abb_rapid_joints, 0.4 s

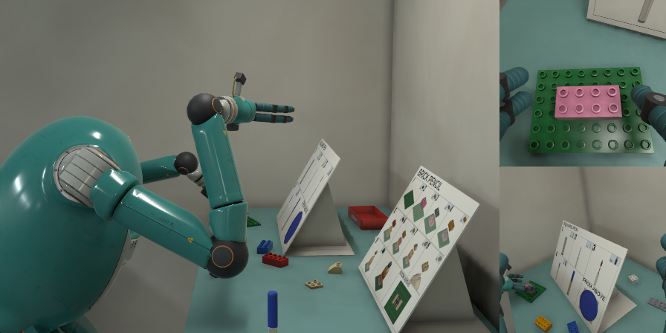R joints 78 31 12 139 64 -88 116, 457 -60 411, 58 81 -7, 80 -58 -12, 126, tips 0 -75 146, 12 74 147, -12 74 147. L joints -2 60 26 138 -150 74 -45, 432 468 53, 69 28 -67, 28 -95 -11, 87, tips 0 51 146, 12 -54 147, -12 -53 147. Torso joints 380. Base. Camera 305 -1627 548, 8 98 -17, 100 -8 -1
T_ROB_R: MoveAbsJ [78.1,30.9,12.2,138.7,64.0,-88.1,116.3], vmax, fine, tool0;
T_ROB_R: g_MoveTo 126.1;
T_ROB_R: Set_thumb [0.0,-74.9,145.6];
T_ROB_R: Set_index [11.5,73.6,146.7];
T_ROB_R: Set_middle [-11.5,73.6,146.7];
T_ROB_L: MoveAbsJ [-2.4,60.5,25.8,138.5,-150.2,74.4,-44.8], vmax, fine, tool0;
T_ROB_L: g_MoveTo 87.2;
T_ROB_L: Set_thumb [0.0,51.0,145.6];
T_ROB_L: Set_index [11.5,-53.6,146.7];
T_ROB_L: Set_middle [-11.5,-52.9,146.5];
Set_torso [380.1];
Set_base [0.0,0.0,0.0];

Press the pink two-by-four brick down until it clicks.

T_ROB_L: MoveAbsJ [-8.9,54.7,34.3,135.0,-145.6,67.7,-46.8], vmax, fine, tool0;
T_ROB_L: g_MoveTo 86.2;
T_ROB_L: Set_thumb [0.0,52.2,145.5];
T_ROB_L: Set_index [11.5,-50.6,146.7];
T_ROB_L: Set_middle [-11.5,-51.5,146.5];
